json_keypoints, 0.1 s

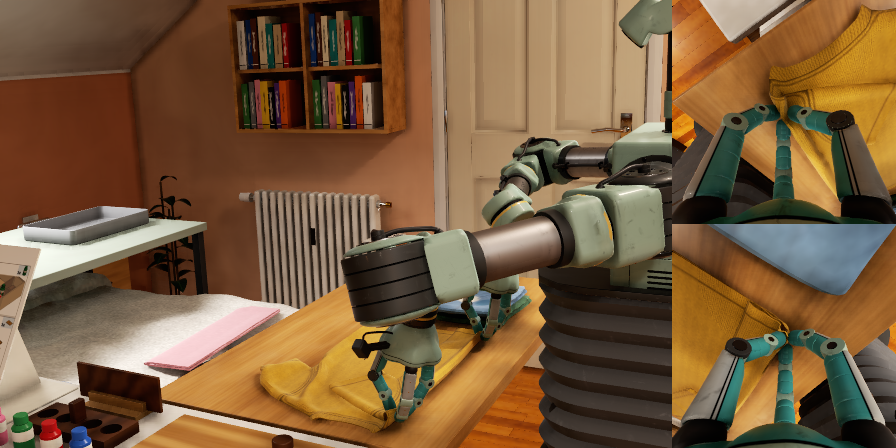R 385 -136 23, 21 0 -98, -98 0 -21, 6, tips 0 -6 145, 10 9 147, -10 8 147. L 389 240 23, 21 0 -98, 98 0 21, 10, tips 0 13 144, 10 -7 147, -10 -7 147. Base. Camera -105 1273 558, 48 -85 -21, -87 -49 -5
{"right": {"points": [360.2, -136.1, 140.0, 398.1, -136.0, 25.4, 372.9, -136.0, 20.0], "thumb": [0.0, -6.5, 145.4], "index": [9.6, 8.5, 146.7], "middle": [-10.4, 8.4, 147.0]}, "left": {"points": [363.6, 240.9, 139.9, 403.1, 240.4, 25.6, 374.2, 240.5, 19.4], "thumb": [0.0, 13.4, 144.3], "index": [10.4, -6.8, 146.7], "middle": [-10.4, -6.9, 146.7]}, "base": [0.0, 0.0, 0.000]}

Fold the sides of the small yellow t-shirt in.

{"right": {"points": [360.5, -136.3, 140.2, 395.6, -136.2, 25.0, 376.0, -136.2, 20.8], "thumb": [0.0, -1.0, 142.5], "index": [10.6, 5.9, 146.7], "middle": [-10.6, 5.9, 146.7]}, "left": {"points": [363.6, 240.9, 140.0, 406.4, 240.4, 26.4, 371.1, 240.5, 18.9], "thumb": [0.0, 26.8, 145.9], "index": [9.7, -5.8, 146.8], "middle": [-9.7, -5.8, 146.8]}}
